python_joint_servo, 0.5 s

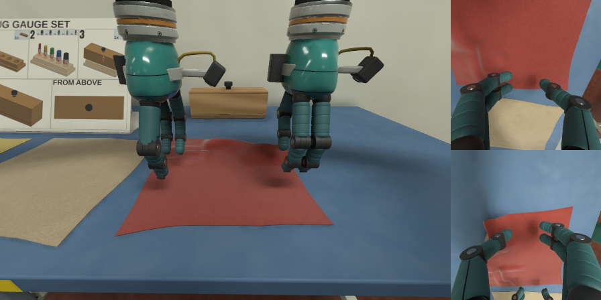R joints 82 48 -63 107 82 -93 -105, 437 -99 911, 1 1 -100, -100 1 -1, 45, tips 0 -31 145, 12 30 147, -12 30 147. L joints 80 43 -60 108 78 -99 79, 428 88 908, 2 4 -100, -100 -1 -2, 45, tips 0 31 146, 12 -30 147, -12 -31 147. Torso joints 467. Base. Head 0 29. Camera 198 0 1043, 88 0 -48, 0 -100 0
right.servo_j([1.435, 0.831, -1.105, 1.870, 1.430, -1.631, -1.824])
right.gripper.move(0.045)
right.move_thumb(0.000, -0.031, 0.145)
right.move_index(0.012, 0.030, 0.147)
right.move_middle(-0.012, 0.030, 0.147)
left.servo_j([1.399, 0.756, -1.054, 1.879, 1.366, -1.731, 1.371])
left.gripper.move(0.045)
left.move_thumb(0.000, 0.031, 0.146)
left.move_index(0.012, -0.030, 0.147)
left.move_middle(-0.012, -0.031, 0.147)
torso.move(0.467)
base.move(0.000, 0.000, 0.000)
head.move(0.001, 0.499)

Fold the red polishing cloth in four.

right.servo_j([1.364, 0.854, -1.133, 2.047, 1.374, -1.612, -1.688])
right.move_thumb(0.000, -0.032, 0.145)
right.move_middle(-0.012, 0.030, 0.146)
left.servo_j([1.323, 0.776, -1.078, 2.048, 1.317, -1.715, 1.497])
left.move_index(0.012, -0.031, 0.146)
left.move_middle(-0.012, -0.030, 0.147)
head.move(0.002, 0.498)
